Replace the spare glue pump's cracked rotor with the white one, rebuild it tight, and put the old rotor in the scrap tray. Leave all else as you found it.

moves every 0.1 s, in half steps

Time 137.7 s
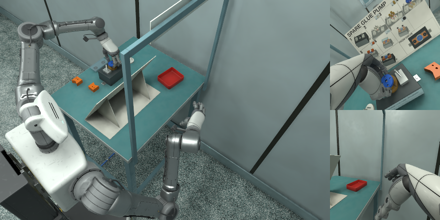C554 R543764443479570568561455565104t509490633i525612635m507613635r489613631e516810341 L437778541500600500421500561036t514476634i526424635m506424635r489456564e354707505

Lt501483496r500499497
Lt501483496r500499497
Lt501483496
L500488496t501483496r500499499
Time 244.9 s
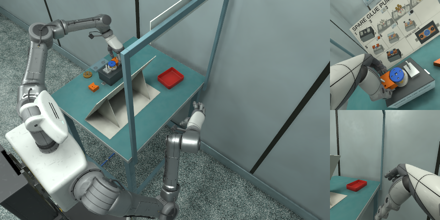C554 R543764443479570568561455565104t509490633i525612635m507613635r489613631e516810341 L442779548500600500420500560044t514480634i526420635m507420635r489453560e365709507

L499496497t499506500i500492500m500492500r500502505
L499484497m500494500
L499464497r500501507
L493448487r500501506
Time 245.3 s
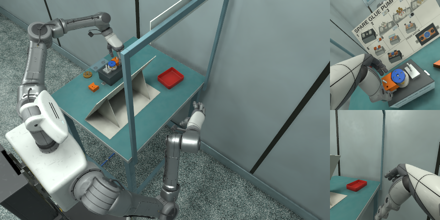C554 R543764443479570568561455565104t509490633i525612635m507613635r489613631e516810341 L442775548500600500420500560057t513486634i526413635m507413635r489456567e364708507

L476440469r500501505
L456450446500502500500r500501503e439464478
L438478430
L431500419500502500500r500500501
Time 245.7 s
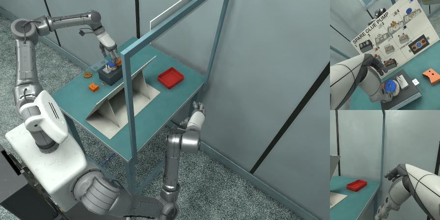C554 R543764442479570568561455565104t509490633i525612635m507613635r489613631e516810341 L432767537500600501420500561057t513486634i526413635m507413635r489457571e350701502

L428510415
L428512415
L428514415
L434528421497502501500
